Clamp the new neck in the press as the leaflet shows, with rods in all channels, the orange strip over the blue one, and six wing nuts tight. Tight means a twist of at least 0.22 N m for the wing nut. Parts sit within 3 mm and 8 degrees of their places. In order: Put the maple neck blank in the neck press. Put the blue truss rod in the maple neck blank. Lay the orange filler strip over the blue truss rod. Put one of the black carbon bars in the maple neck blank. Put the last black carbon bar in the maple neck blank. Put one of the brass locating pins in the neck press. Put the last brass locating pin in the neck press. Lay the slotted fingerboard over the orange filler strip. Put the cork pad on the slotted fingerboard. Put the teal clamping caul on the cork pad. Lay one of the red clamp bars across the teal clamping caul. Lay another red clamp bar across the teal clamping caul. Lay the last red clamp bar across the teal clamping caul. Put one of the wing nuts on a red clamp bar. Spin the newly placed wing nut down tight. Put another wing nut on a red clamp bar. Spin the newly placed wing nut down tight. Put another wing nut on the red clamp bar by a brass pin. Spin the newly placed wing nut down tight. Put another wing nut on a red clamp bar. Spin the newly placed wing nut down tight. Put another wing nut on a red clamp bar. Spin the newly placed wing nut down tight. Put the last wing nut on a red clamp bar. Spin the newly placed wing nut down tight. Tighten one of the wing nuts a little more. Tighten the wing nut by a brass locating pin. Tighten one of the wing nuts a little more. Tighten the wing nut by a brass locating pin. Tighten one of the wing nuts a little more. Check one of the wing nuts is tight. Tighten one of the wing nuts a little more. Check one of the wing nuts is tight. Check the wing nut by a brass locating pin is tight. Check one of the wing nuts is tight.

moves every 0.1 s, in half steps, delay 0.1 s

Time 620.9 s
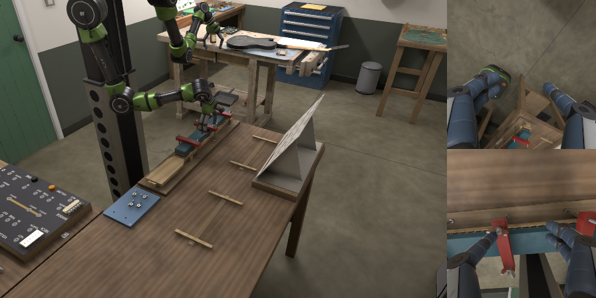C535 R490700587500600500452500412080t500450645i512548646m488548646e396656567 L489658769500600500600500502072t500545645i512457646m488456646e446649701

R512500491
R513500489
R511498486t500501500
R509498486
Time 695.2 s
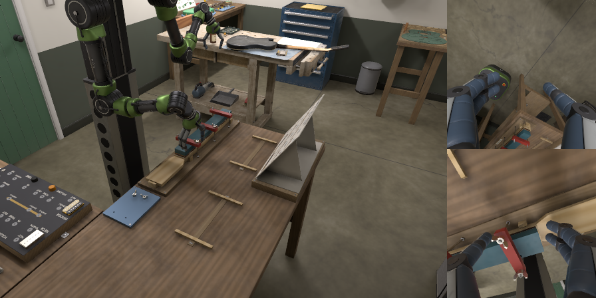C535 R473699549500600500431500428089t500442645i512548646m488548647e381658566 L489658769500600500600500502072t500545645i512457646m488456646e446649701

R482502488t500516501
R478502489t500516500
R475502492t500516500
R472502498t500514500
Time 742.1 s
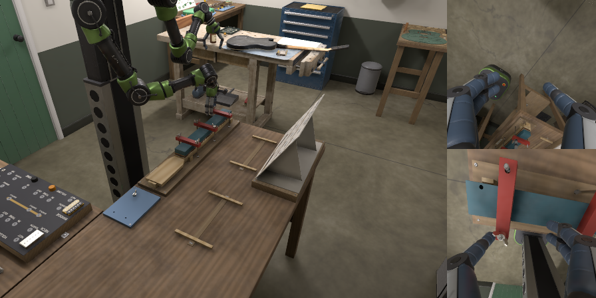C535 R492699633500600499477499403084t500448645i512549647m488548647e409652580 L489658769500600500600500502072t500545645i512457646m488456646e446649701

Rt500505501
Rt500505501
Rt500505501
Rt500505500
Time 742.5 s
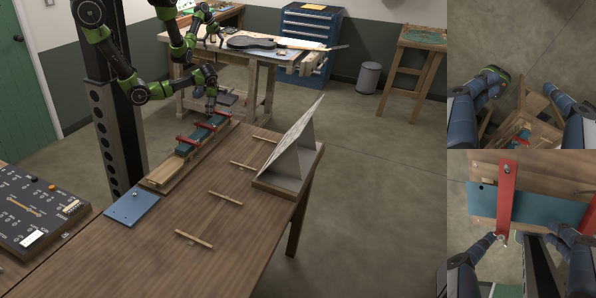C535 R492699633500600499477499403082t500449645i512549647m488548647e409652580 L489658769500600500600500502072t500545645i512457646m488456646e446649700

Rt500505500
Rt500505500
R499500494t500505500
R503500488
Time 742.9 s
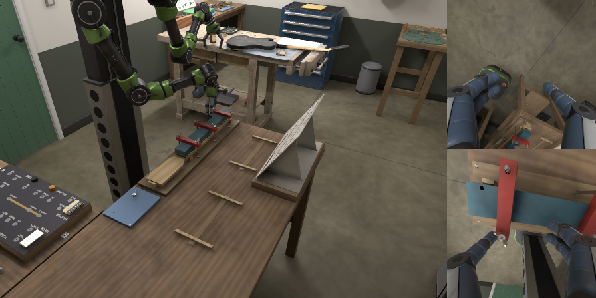C535 R492699633500600499477499403081t500450645i512549647m488548647e409652580 L489658769500600500600500502072t500545645i512457646m488456646e446649700

R504500484
R502500484t500505500
R502500484
R500500484
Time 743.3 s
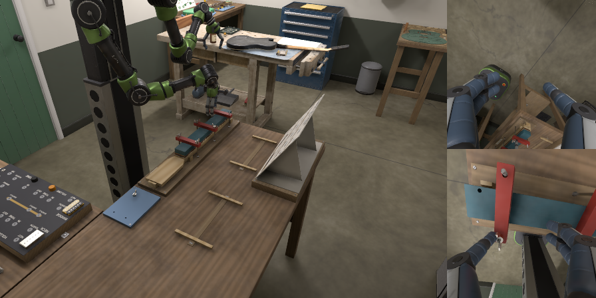C535 R493699631500600499477499403080t500451645i512549647m488548647e409652580 L489658769500600500600500502072t500545645i512457646m488456646e446649700

R496500483
R494500482
R490500481
R487500485
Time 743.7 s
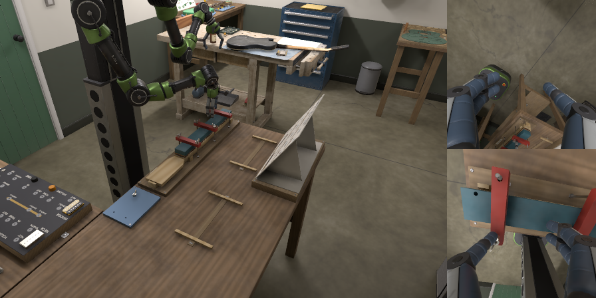C535 R493699629500600499477500403080t500451645i512549647m488548647e409652579 L489658769500600500600500502072t500545645i512457646m488456646e446649700

R485500486
R482500490
R481500492t500502501
R481500494
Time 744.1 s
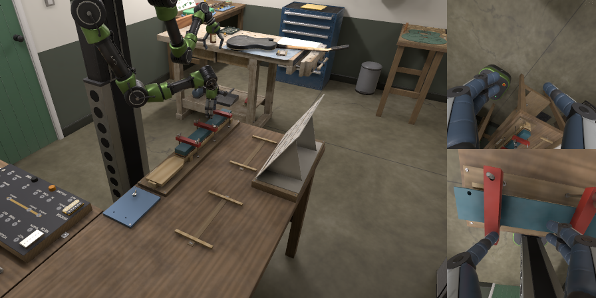C535 R492700626500600499477499403078t500453645i512549647m488548647e407653578 L489658769500600500600500502072t500545645i512457646m488456646e446649700

R482498498
R482498500t500501500
R481498504t500500499
R483500504t500499500
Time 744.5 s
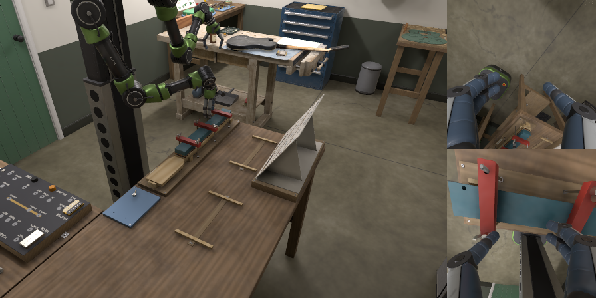C535 R489700626500600499476499403078t500454646i512549647m488548647e405654577 L489658769500600500600500502072t500545645i512457646m488456646e446649700

R484500507t500498500
R486500509t500497500
R487498511
R489498514t500497499
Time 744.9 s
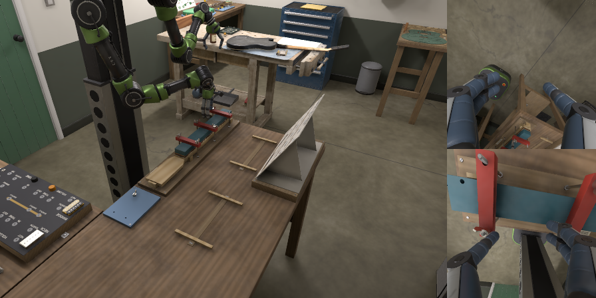C535 R487700627500600499476499403078t500454646i512549647m488548647e403654577 L489658769500600500600500502072t500545645i512457646m488456646e446649701

R491498514t500496499
R494500517
R496500518t500495500
R500500516t500495500
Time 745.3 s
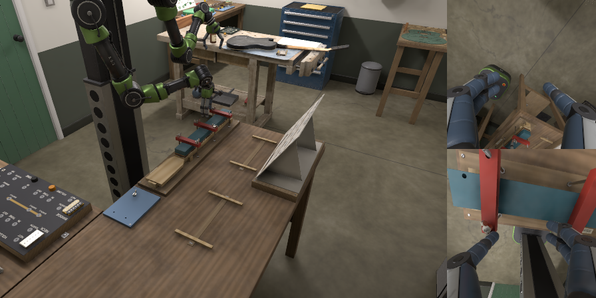C535 R486700629500600499476499403078t500453645i512549647m488548647e403654577 L489658769500600500600500502072t500545645i512457646m488456646e446649701

R503498515t500494500
R507498514
R506496512t500494500
hold
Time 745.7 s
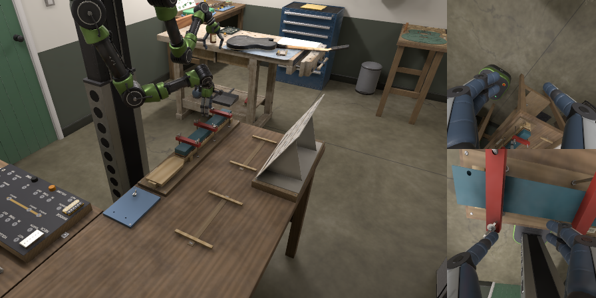C535 R486700631500600499477499403079t500452645i512549647m488548647e404654578 L489658769500600500600500502072t500545645i512457646m488456646e446649701

hold
Rt500495499
hold
hold
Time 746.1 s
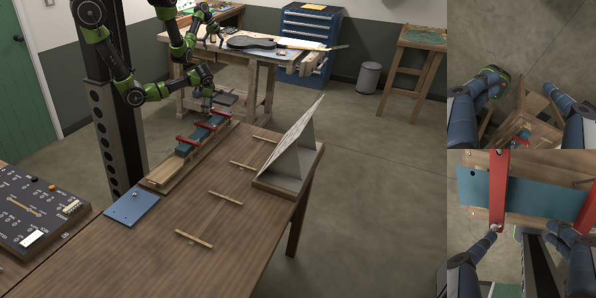C535 R486700632500600499477499403081t500450646i512549647m488548647e405654579 L489658769500600500600500502072t500545645i512457646m488456646e446649701

R500498500t500497500
R498496500
R496494499t500498500
R495490497t500499500
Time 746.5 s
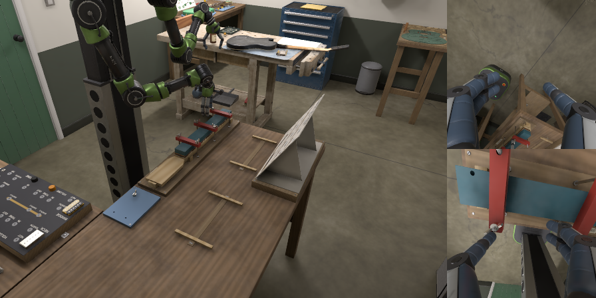C535 R486700632500600499477499403083t500449645i512549647m488548647e405654579 L489658769500600500600500502072t500545645i512457646m488456646e446649701

R495482497
R493474496t500501500
R494466490500504498500t500503500
R493464484502508498500
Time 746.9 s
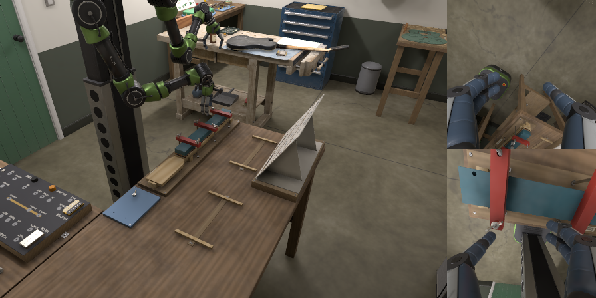C535 R486697632500600499477499403083t500448645i512549647m488548647e404654578 L489658769500600500600500502072t500545645i512457646m488456646e446649701

R495472485
hold
R497494495500502500500
hold
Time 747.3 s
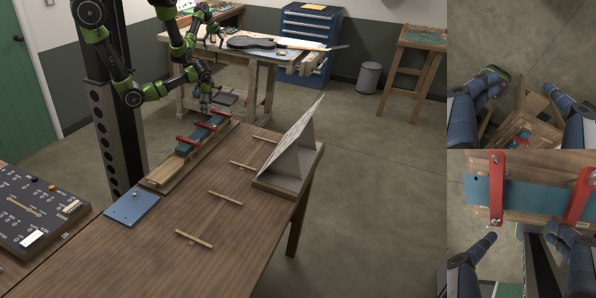C535 R485693630501600500474501404081t500450645i512549647m488548647e403654577 L489658769500600500600500502072t500545645i512457646m488456646e446649701

hold
hold
R490498481500504500500t500508495i500492495m500492494
R483498459500510502500t500512490i500489491m500488490
R475496431500518502500t500514486i500487487m500487486
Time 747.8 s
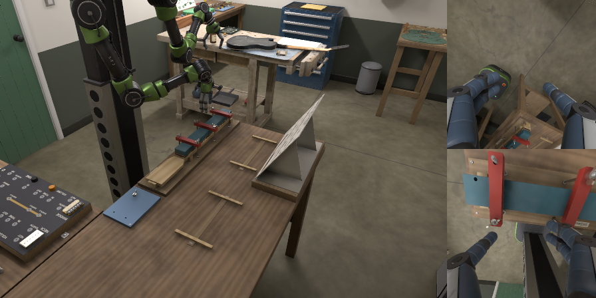C535 R485692629501600500473500404078t500452645i512547646m488547646e403654577 L489658769500600500600500502072t500545645i512457646m488456646e446649701

R469494411500524500500t500513488i500488487m500488488
R465494393500528500500t500512493i500489492m500489493
R461494382500532500500t500511497i500490496m500489497
R458496378498536500500t500510499i500491499m500488499
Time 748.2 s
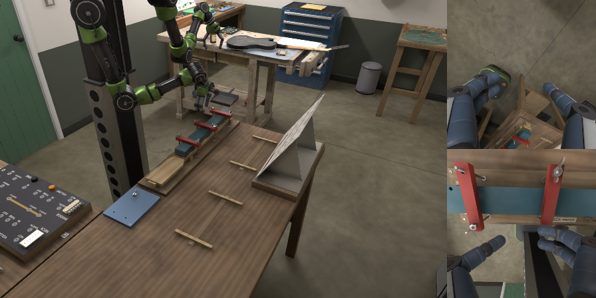C535 R481692616500600501461501408044t500469631i512530632m488530631e394657572 L489658769500600500600500502072t500545645i512457646m488456646e446649701

R457498375498538500500t500502499i500499499m500499499
R455500373498538502500t500504498i500497499m500498499
R454502370500538502500t500505500i500495500m500496500
R453500372498538502500t500505500i500495500m500496500
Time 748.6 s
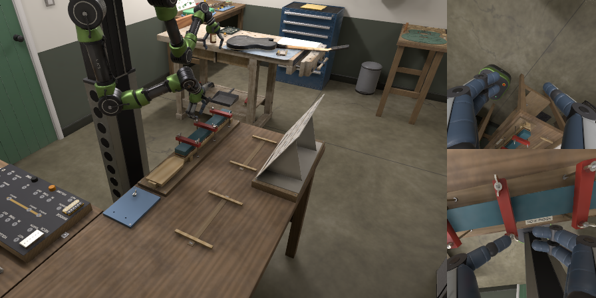C535 R474691595500600501443501418030t500476629i512524630m488523630e382658567 L489658769500600500600500502072t500545645i512457646m488456646e446649701

R451498374498540500500t500504501i500495501m500496501
R450498378498540500500t500501500i500499500m500499500
R448498379498540500500t500503498i500498499m500498499
R446500379498538500500t500501500m500499500
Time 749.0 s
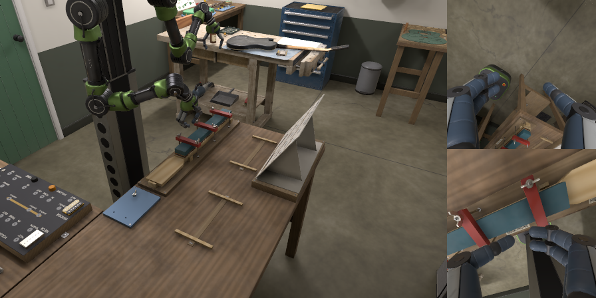C535 R467691574500600501426501433020t500482629i512519631m488519631e370658567 L489658769500600500600500502072t500545645i512457646m488456646e446649701

R444502376498538502500t500503499i500497499m500498499
R444506378498538502500t500504499i500497499m500497499
R443512380498538502500t500499501i500499501m500499501
R443512380498538500500m500500501
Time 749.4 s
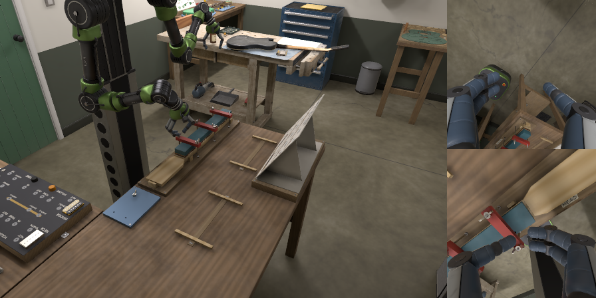C535 R458691554500600501413500451015t500484628i512517630m488517630e363657572 L489658769500600500600500502072t500545645i512457646m488456646e446649701

R441512380498538500500
R439512381498538500500
R437516381498538502500
R437522381498538502500
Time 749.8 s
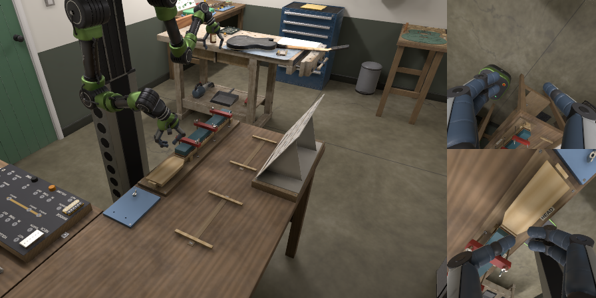C535 R449693534501600501404501472017t500482630i512517631m488517631e363656578 L489658769500600500600500502072t500545645i512457646m488456646e446649701

R436528383498540502500
R431540390500540502500
R427550399498540502500
R422564408498538502500
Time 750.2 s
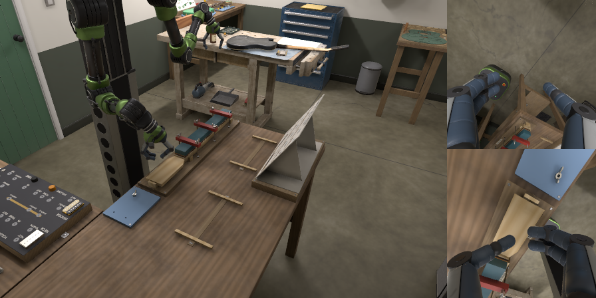C535 R438698515500600501400500494017t500482630i512517631m488517631e368656580 L489658769500600500600500502072t500545645i512457646m488456646e446649701

R423572415498538502500
R426574421498534502500
R433572427498530502500
R444562438498524502500
